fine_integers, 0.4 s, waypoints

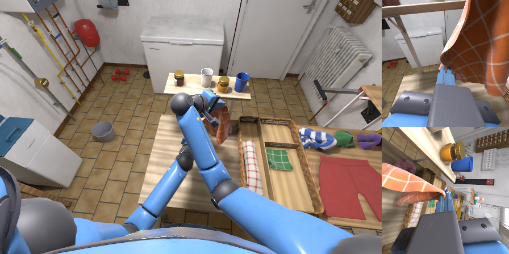R 593 -67 417, 58 -62 -52, 37 -37 85, 2. L 590 21 231, 95 -19 -23, -24 -94 -25, 2. Base. Head 6 54. Camera 103 8 917, 58 6 -81, 10 -99 0
59289,-6726,41696,19956,8033,4364,180,59031,2069,23128,-23694,5497,-19188,180,0,0,0,1003,9460

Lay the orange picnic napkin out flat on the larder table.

60393,-3740,37116,20061,12376,6045,288,60065,11732,23916,-22764,11411,-15110,288,5,2,2,1003,9460
